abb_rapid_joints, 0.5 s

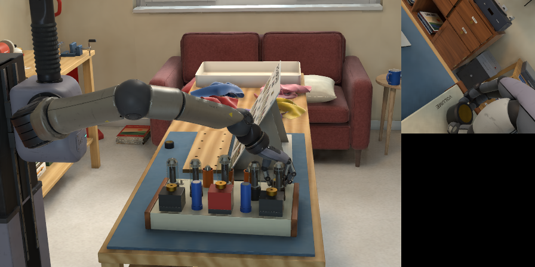R joints 112 18 49 72 -85 -35 48, 652 -31 71, 0 5 -100, 98 18 1, 24, tips 14 22 104, 20 59 105, 5 58 104, -8 36 47. Torso joints 730. Base. Camera 668 -1572 718, -13 94 -31, 99 13 -3
MoveAbsJ [111.6,18.0,49.0,72.0,-84.8,-35.5,47.9], vmax, fine, tool0;
g_MoveTo 24.2;
Set_thumb [13.6,21.6,104.1];
Set_index [20.1,58.6,105.0];
Set_middle [5.2,58.3,104.4];
Set_ring [-8.3,35.9,46.9];
Set_torso [730.3];
Set_base [0.0,0.0,0.0];

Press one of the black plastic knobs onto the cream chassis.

MoveAbsJ [110.2,17.3,48.2,71.2,-85.5,-34.0,48.7], vmax, fine, tool0;
g_MoveTo 8.3;
Set_thumb [15.5,44.8,96.5];
Set_index [18.3,46.8,102.0];
Set_middle [5.2,48.5,101.5];
Set_ring [-8.3,35.4,47.2];
